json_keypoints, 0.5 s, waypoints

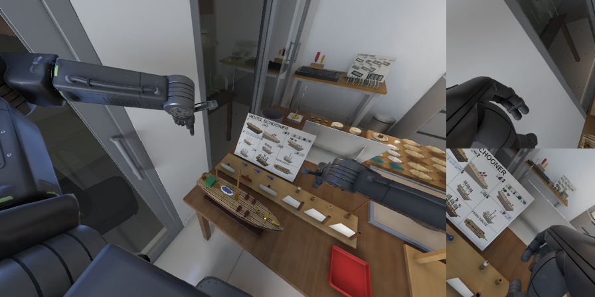R 555 -180 1041, 7 -1 -100, 98 -18 7, 15, tips 14 20 90, 14 59 92, 6 37 63, -9 34 56, -18 33 50. L 489 287 1202, 8 -1 -100, -74 -67 -5, 26, tips 12 -21 104, 19 -59 106, 6 -59 105, -8 -34 55, -18 -33 50. Base. Camera 131 29 1517, 67 26 -69, 35 -94 0
{"right": {"points": [546.5, -179.4, 1161.2, 537.8, -177.3, 1040.3, 571.9, -183.4, 1042.7], "thumb": [13.7, 20.3, 90.4], "index": [14.0, 58.7, 91.7], "middle": [5.6, 36.7, 62.7], "ring": [-8.6, 33.8, 55.6], "little": [-17.6, 33.0, 49.8]}, "left": {"points": [479.3, 288.7, 1321.3, 472.6, 271.8, 1200.5, 506.3, 302.6, 1202.9], "thumb": [12.1, -20.6, 104.3], "index": [19.5, -58.9, 105.8], "middle": [5.7, -58.8, 105.0], "ring": [-8.5, -34.3, 55.1], "little": [-18.2, -32.9, 50.0]}, "base": [0.0, 0.0, 0.000]}

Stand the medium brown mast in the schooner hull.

{"right": {"points": [591.1, -377.1, 1129.0, 584.5, -371.5, 1008.0, 610.0, -395.0, 1010.5], "thumb": [13.7, 19.4, 90.1], "middle": [5.6, 36.7, 62.8], "ring": [-8.6, 33.8, 55.0], "little": [-17.6, 33.0, 49.7]}, "left": {"points": [479.4, 288.4, 1321.3, 472.7, 271.5, 1200.5, 506.4, 302.3, 1203.0], "thumb": [12.2, -20.6, 104.4], "ring": [-8.5, -34.2, 54.5], "little": [-18.0, -33.0, 50.0]}}
